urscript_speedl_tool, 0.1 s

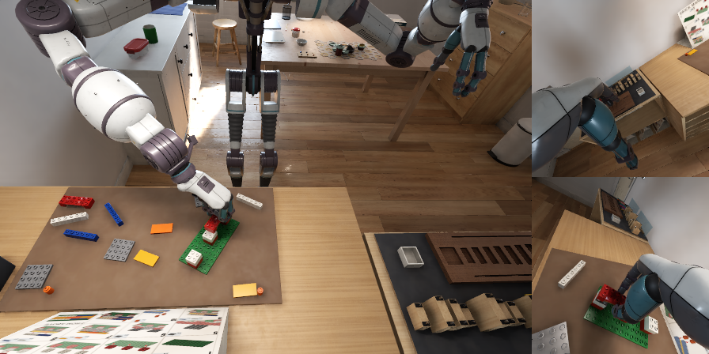R -105 658 430, 0 100 0, 90 0 -44, 14, tips 21 34 153, 23 82 155, 9 55 82. L 552 336 721, 0 100 0, -6 0 100, 119, tips 21 13 152, 30 -130 154, 6 -130 154. Base. Camera 748, 4 74 67, 100 -6 0

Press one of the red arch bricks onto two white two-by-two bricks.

speedl(in_tool([0.000, 0.000, 0.011, 0.00, 0.00, 0.00]), a=5) # right
rq_move(255) # right
set_thumb([0.000, 0.000, 0.000]) # right
set_index([0.000, 0.000, 0.000]) # right
set_middle([0.000, 0.000, 0.000]) # right
speedl(in_tool([0.000, 0.000, 0.000, 0.00, 0.00, 0.00]), a=5) # left
rq_move(0) # left
set_thumb([0.000, 0.000, 0.000]) # left
set_index([0.000, 0.000, 0.000]) # left
set_middle([0.000, 0.000, 0.000]) # left
set_base([0.000, 0.000, 0.00])
